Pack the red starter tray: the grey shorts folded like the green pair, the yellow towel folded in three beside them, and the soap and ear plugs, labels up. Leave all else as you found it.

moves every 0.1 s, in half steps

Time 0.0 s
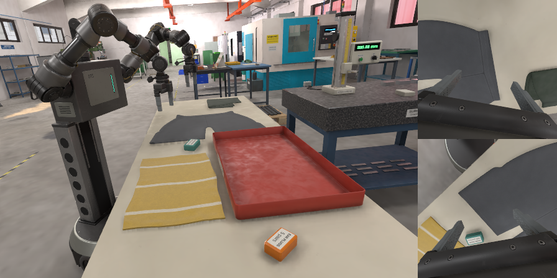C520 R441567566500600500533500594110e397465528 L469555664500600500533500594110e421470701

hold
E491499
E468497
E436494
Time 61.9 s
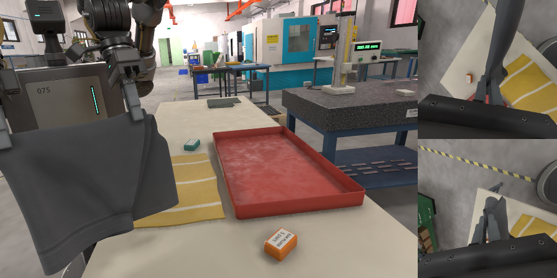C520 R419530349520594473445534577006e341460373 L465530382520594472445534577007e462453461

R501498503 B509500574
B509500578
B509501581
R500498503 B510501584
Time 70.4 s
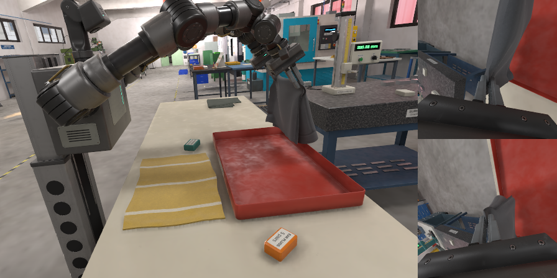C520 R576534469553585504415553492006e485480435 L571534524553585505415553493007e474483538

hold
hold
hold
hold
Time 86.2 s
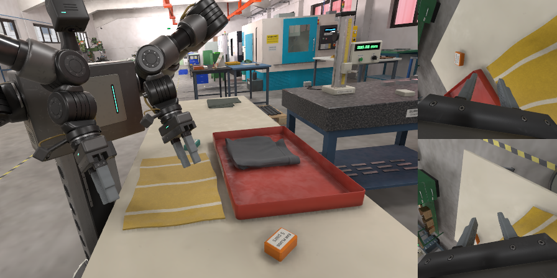C520 R443570366534586463442550564045e388476355 L484570404534586463442550564045e501478462

R503500503500498500500
R503500503 L502500504 B495500506
B485500523
L500498506500498500500 B474499541
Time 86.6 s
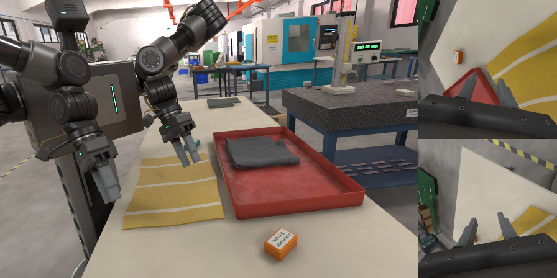C520 R445571371535587465439550562045e387476357 L485571409535587464439550562045e500478465

R499494510 B465498556
L498494510 B460497565
B456497569
B456497567
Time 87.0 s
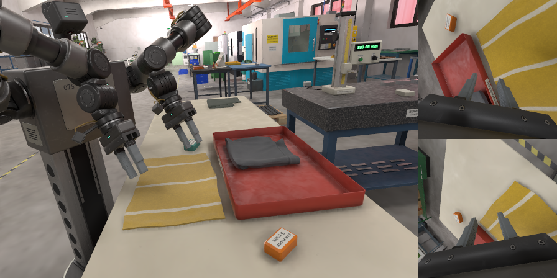C520 R452570398541587472428550549045e398476371 L484570444541586472428550549045e489478498

B460498561
B467498550
B476499537
R503502496 L503502496 B487499519
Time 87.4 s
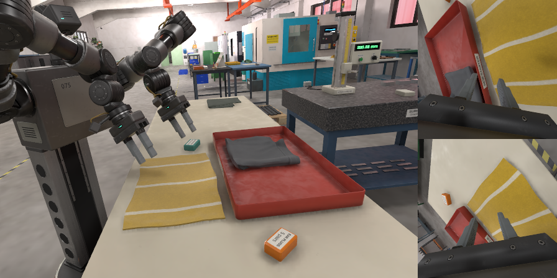C520 R453570416545586477423550539045e404476385 L478570466545586477423551539045e474478524

hold
R503504492 L503502492
hold
R498498501
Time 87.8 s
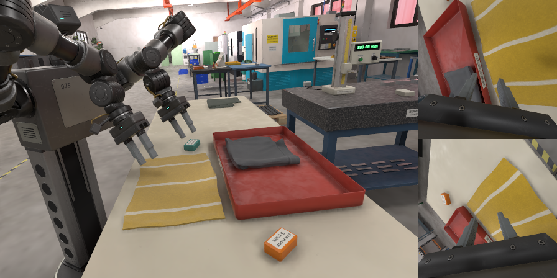C520 R453571416545587478423550539045e404476386 L478570466545587478423550539045e473478525

hold
L498500501
hold
hold
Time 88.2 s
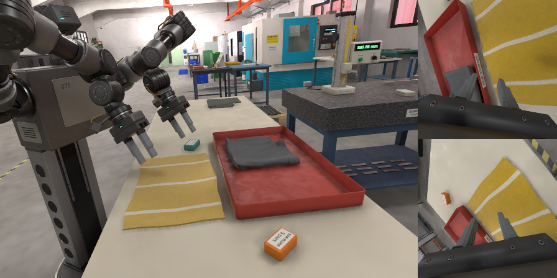C520 R453570417545587478423550539045e404476386 L478570466545586478422550538045e473478525

hold
hold
hold
Re504514489
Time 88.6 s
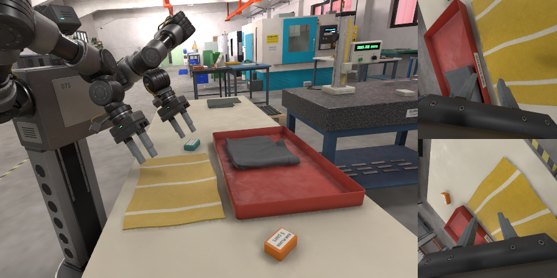C520 R453570417545586478423550539045e404476386 L478570467545586478422550538045e473478525

Re507528481
R499502503500500500495e509532482 L500502500500500500495
R490508531501494506500e515506513 L501506511496494506500
R481514564501486511500e521476550 L502512523491488513500
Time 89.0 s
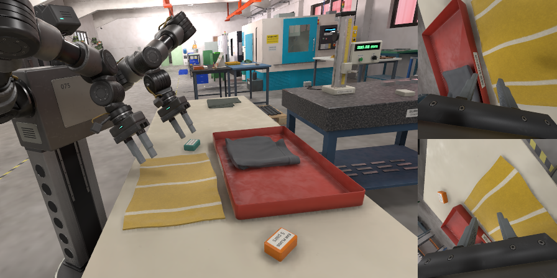C520 R451571421543588480420548537040e406480384 L478571467543587478420549535040e474479526

R477516584502482514500e524472566 L505516533488486517500
R476518589502480514500 L505518535486486518500
R474520585503480516500 L506518531486484518500
R473520583503480516500 L506518526489484519500
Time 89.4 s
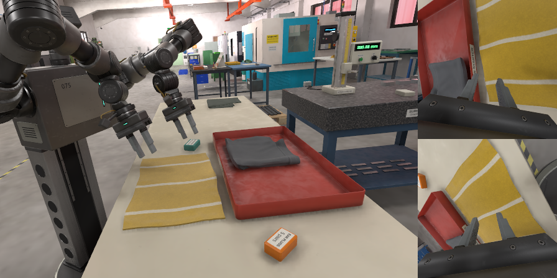C520 R446575439536592487411538525040e412477397 L479575474535590473411541522040e479483538

R475518583503482516500 L504518527489484519500
R475520587503482516500 L506518531488486517500
R475520587503482516500 L505520533488486517500
R475520587503480516500 L504518531489486519500
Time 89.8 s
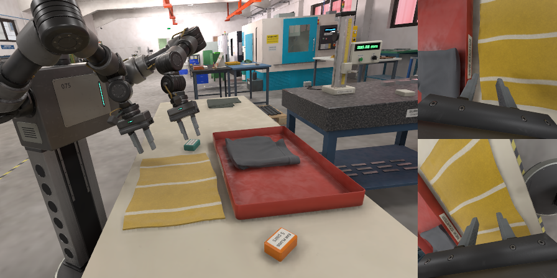C520 R441579456527596492405527514040e419480409 L480579480526591469405530509040e483490551

R476518584504480514500e524512560 L503518530489484519500
R476518584504482514500e525522557 L505518529488484517500
R475518583502482514500e526530554 L505518529488486517500
R476520584503482516500e524530555 L503518530488486517500
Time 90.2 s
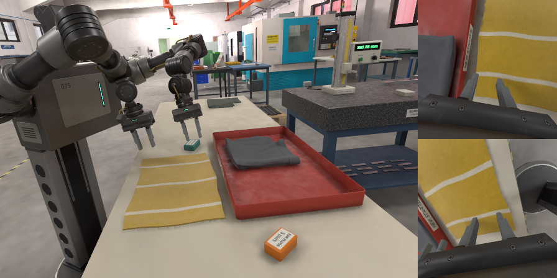C520 R437583472518598497402518503040e424484421 L481582486519591464402520498040e485497565

R476520584503482516500 L506516531488484517500
R475522583504482514500 L506520531488486517500
R478534570501488513500 L506532532483494515500
R483548554501494513500 L506546537479500512500
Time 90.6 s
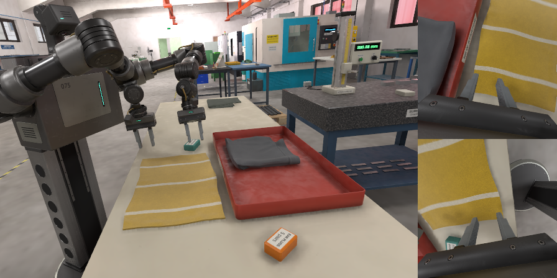C520 R432588488508600500401508491040e428490434 L482587492512589457401507488040e484506579

R487554544499498512500 L507554539477504508500
R489552538501500511500e524584527 L507552534477506507500
R490544527e527610505 L504544527483504506500
R494536511500500504500e521600497 L502534514
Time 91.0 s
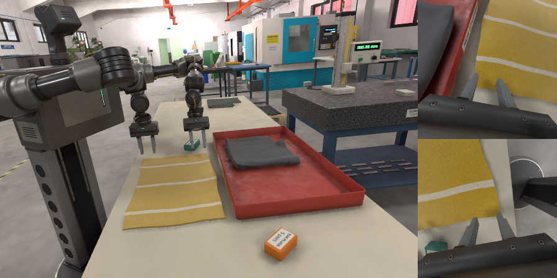C520 R429600497500600500400500491040e433507440 L483598500505582443400500490040e479520597

R498530501e511568499 L501526502
R499528498e507550497 L497526499
R497522499e505534496 L498522501
hold
